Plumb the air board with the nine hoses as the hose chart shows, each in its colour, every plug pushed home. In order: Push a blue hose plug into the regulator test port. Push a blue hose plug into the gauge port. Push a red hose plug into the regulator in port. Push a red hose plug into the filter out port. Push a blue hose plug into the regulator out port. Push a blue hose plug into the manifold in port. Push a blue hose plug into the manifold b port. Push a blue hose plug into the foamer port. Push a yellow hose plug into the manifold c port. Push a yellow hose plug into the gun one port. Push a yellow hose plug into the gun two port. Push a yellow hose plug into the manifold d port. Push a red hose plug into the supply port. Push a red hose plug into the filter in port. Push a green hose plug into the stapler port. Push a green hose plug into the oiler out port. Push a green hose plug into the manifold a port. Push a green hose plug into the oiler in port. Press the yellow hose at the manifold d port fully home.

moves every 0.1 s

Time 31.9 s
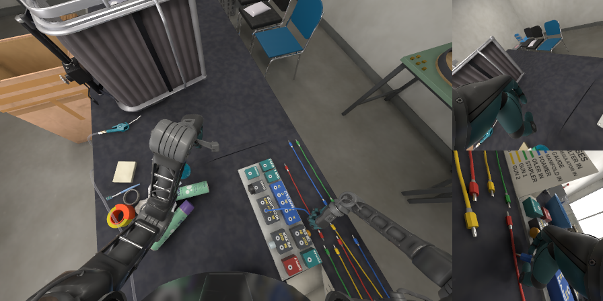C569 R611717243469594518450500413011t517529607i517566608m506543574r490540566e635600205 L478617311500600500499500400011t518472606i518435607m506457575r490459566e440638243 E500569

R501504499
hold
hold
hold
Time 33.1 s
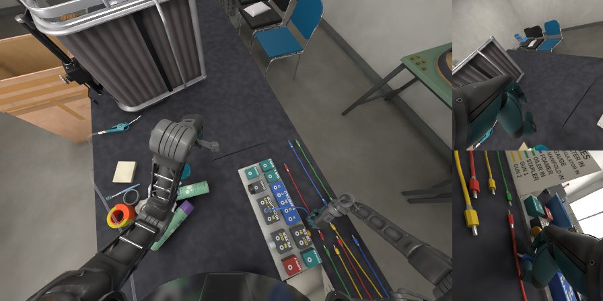C569 R609722244469594517451500413002t518533605i519558607m506543573r490540565e634605206 L476621311500600500500500400011t518472606i518435607m506457575r490459566e439642243 E500569

R500496500t502518491i503483490m500500497
R499492500m500500497r500500497
R500487500i502483490m500500497r500500497
R500482500t503518491m500500497
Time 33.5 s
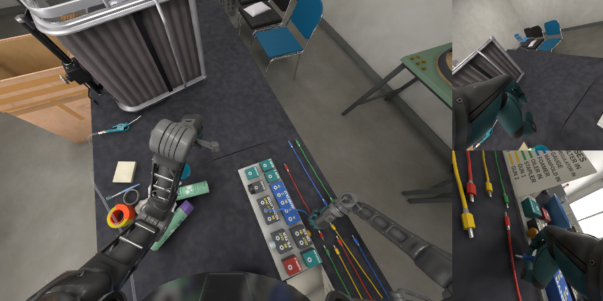C569 R609718243469594517451500413001t517534606i519558608m506543569r490540561e635602206 L476621311500600500500500400011t518472606i518435607m506457575r490459566e439642243 E500569

R501480501i503482489m500500497r500500497
R501482501
R501490500m500500497r500501497
hold
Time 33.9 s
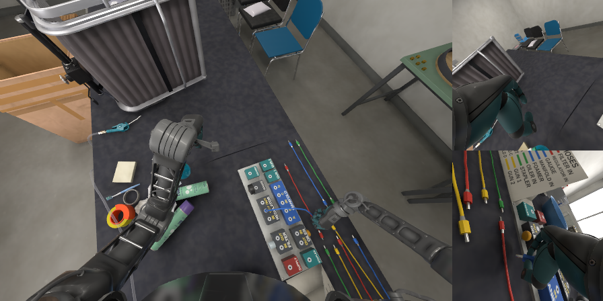C569 R610713244470594517451500413001t517534606i518557608m506544566r490540559e638595207 L476621311500600500500500400011t518472606i518435607m506457575r490459566e439642243 E500569

hold
R499500500m500501498r500501498
R499499501
R496495504501500501500
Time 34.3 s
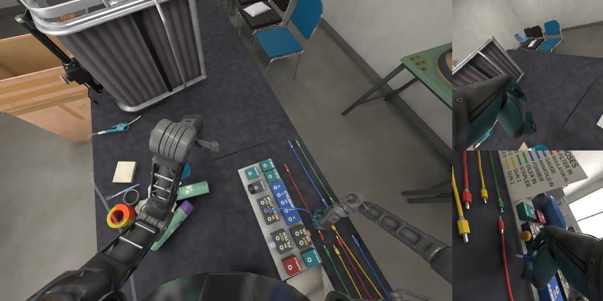C569 R609712244469594517451500413001t517534606i518557608m506544563r490542556e638595207 L476621311500600500500500400011t518472606i518435607m506457575r490459566e439642243 E500569

R492491509501500502500m500501499r499501499
R485488516502498504500
R479487523503496506500
R470486530505494509500
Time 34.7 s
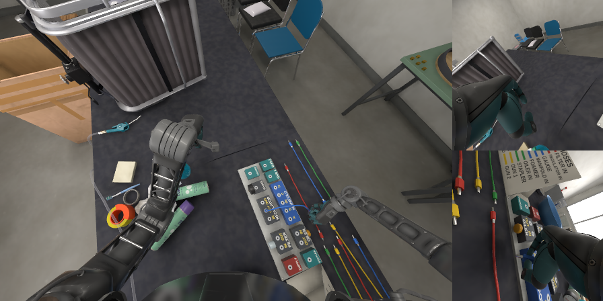C569 R602707251462591519454500411002t517534606i518557608m506545563r489543555e638595208 L476621311500600500500500400011t518472606i518435607m506457575r490459566e439642243 E500569

R465486534506491511500
R461488535506489513500
R459490533505488514500
R457493531505488514500
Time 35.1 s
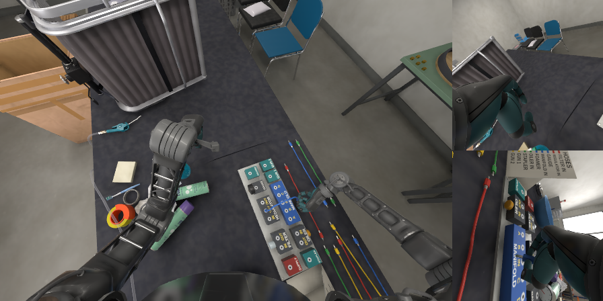C569 R588703263446582519466500406002t517534606i518557608m506545563r489543555e633606212 L476621311500600500500500400011t518472606i518435607m506457575r490459566e439642243 E500569

R455494530504487514500
R454494527503485513500
R452493525503484512500
R450495522502484511500
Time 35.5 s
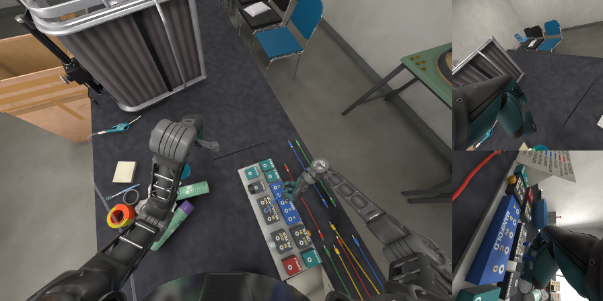C569 R566699275427568508489500401002t517534606i518557608m506545563r489543555e624619221 L476621311500600500500500400011t518472606i518435607m506457575r490459566e439642243 E500569

R449498520501483509500
R449502515500482508500
R451506511500482508500
R458510504499484508500
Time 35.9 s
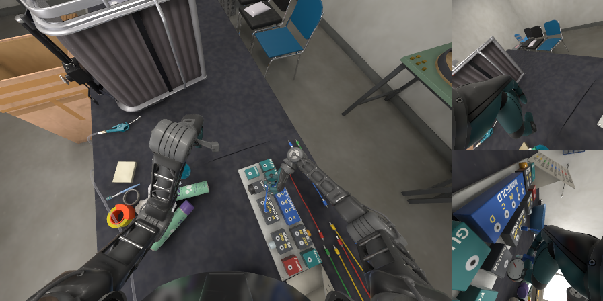C569 R545700280419558489514500401002t517534606i518557608m506545563r489543555e609629235 L476621311500600500500500400011t518472606i518435607m506457575r490459566e439642243 E500569

R468512500499487507500
R479512498499492504500
R487511498499496502500
R494507499
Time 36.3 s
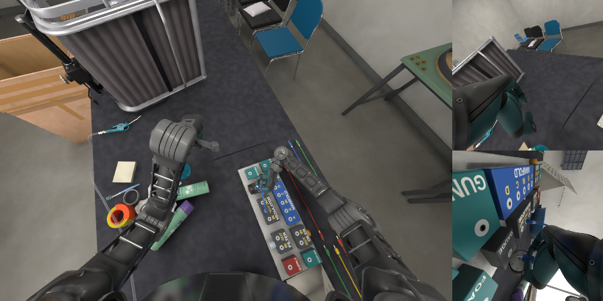C569 R537704279418553479525500403002t517534606i518557608m506545563r489543555e598632242 L476621311500600500500500400011t518472606i518435607m506457575r490459566e439642243 E500569

R498503499
hold
hold
R501504499
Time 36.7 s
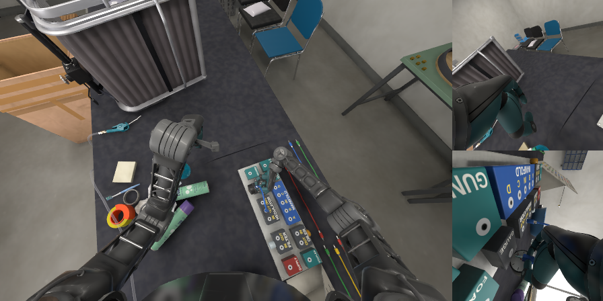C569 R537705279418553479525500403002t517534606i518557608m506545563r489543555e597633243 L476621311500600500500500400011t518472606i518435607m506457575r490459566e439642243 E500569

R502508499
R501509499
R501506500
R501503500
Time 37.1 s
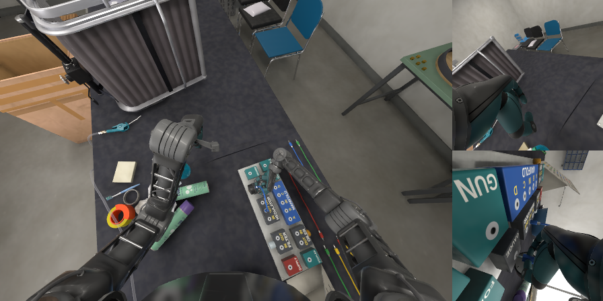C569 R537708279418553479525500403002t517534606i518557608m506545563r489543555e596633243 L476621311500600500500500400011t518472606i518435607m506457575r490459566e439642243 E500569

R502502500
R502503501
R503503503
R503503502
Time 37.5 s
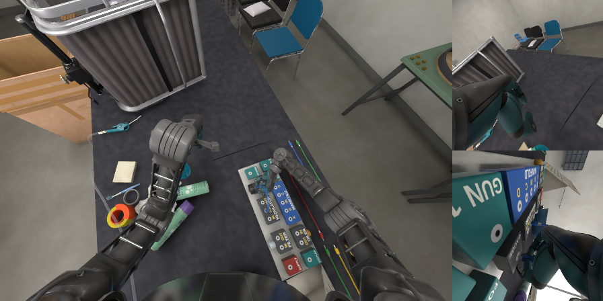C569 R539705279418553480524500403002t517535606i518558609m506545563r489543555e597630243 L478617311500600500499500400011t518472606i518435607m506457575r490459566e440638243 E500569

hold
Rt503518489i504481487
hold
hold
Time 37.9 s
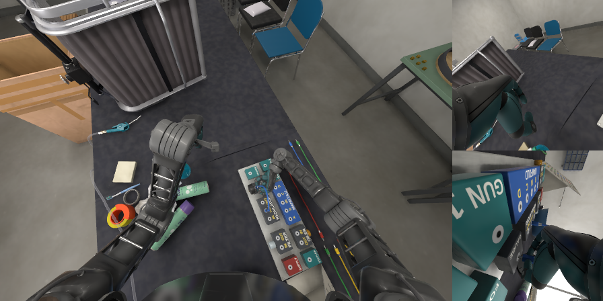C569 R539705279418553480524500403002t517535606i518558609m506545563r489543555e596630243 L478617311500600500499500400011t518472606i518435607m506457575r490459566e440638243 E500569

R502502502
R502504503
R502507502
R502510500
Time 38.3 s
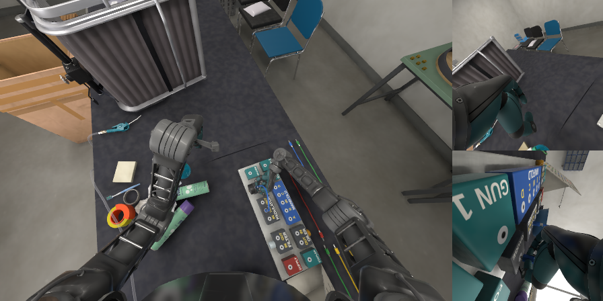C569 R539706279417553479524500403002t516535606i519558609m506545563r489543555e595630244 L478617311500600500499500400011t518472606i518435607m506457575r490459566e440638243 E500569

R503511500
R503511500
hold
hold
R503506499
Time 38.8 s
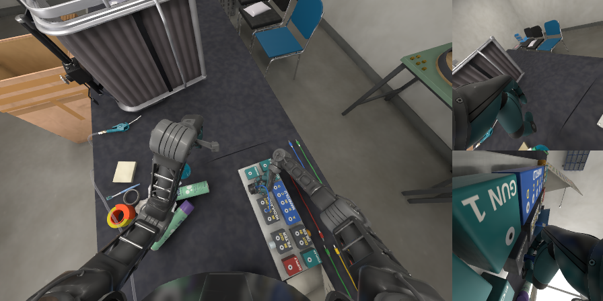C569 R539708279417553480524500403001t515535605i518558609m506545563r489543555e594630244 L478617311500600500499500400011t518472606i518435607m506457575r490459566e440638243 E500569

R503505499
R502501500
R501498502
R500497502
hold
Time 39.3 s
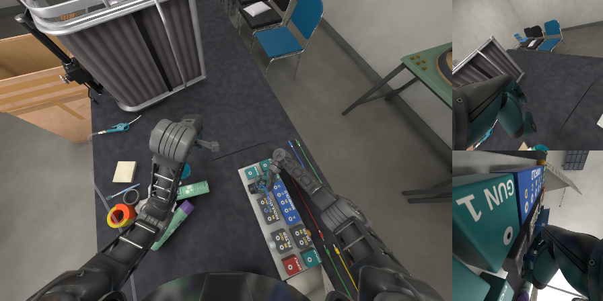C568 R539711279418553479525499403002t517535606i519558609m506545563r489543555e594633245 L477620310500600500500500400011t518472606i518435607m506457575r490459566e440641242 E500569

hold
hold
Rt503518490i504481487
Rt502513493i502487491m500499503r501499503
Rt501502500i500498496m500498507r501499505
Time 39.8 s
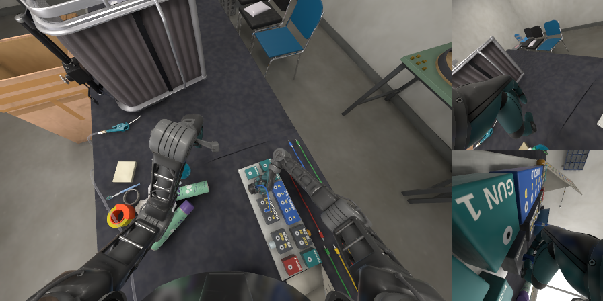C569 R539708279418553480524499403001t517535606i520558609m506545563r489543556e594630244 L478617311500600500499500400011t518472606i518435607m506457575r490459566e440638243 E500569

Rt500494501i498506498m500499507r501498510
Rt499492502i495507498m500499508r500498509
Rt500492502i498507500m500500506r500499508
Rt500497500i499503500r499500505
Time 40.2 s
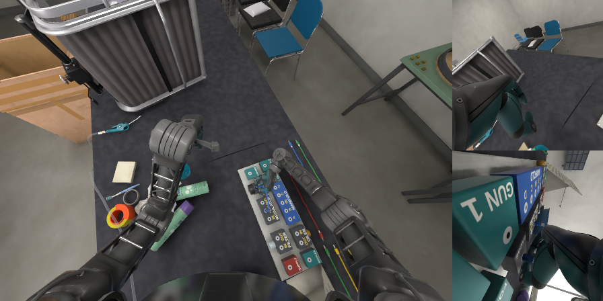C569 R538711280418553479524500403011t517528607i518566608m506543573r490540566e593633245 L476621311500600500500500400011t518472606i518435607m506457575r490459566e439642243 E500569

hold
Ri500499500
hold
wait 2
R506497501r501501500e503501497
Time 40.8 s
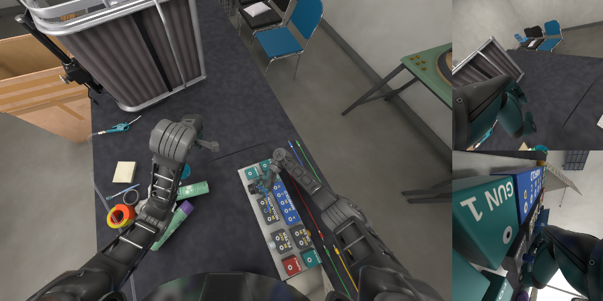C569 R538711280418553479524500403012t517528607i517566608m506543574r490540568e593633245 L476621311500600500500500400011t518472606i518435607m506457575r490459566e439642243 E500569

R513492502e508498495
R521482504
R524471505501502499500r500500499e530486493
R521456504501506496500e543479487
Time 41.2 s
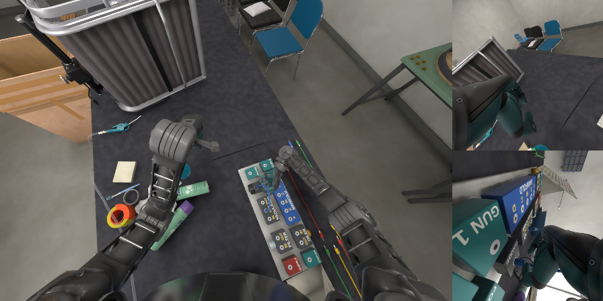C569 R545703281418553480523500403011t517528607i517566608m506543574r490541568e601627242 L478617311500600500499500400011t518472606i518435607m506457575r490459566e440638243 E500569

R516443501501509494500r500499499
R509435498501511492500
R505433497501512490500
R503433497500512490500
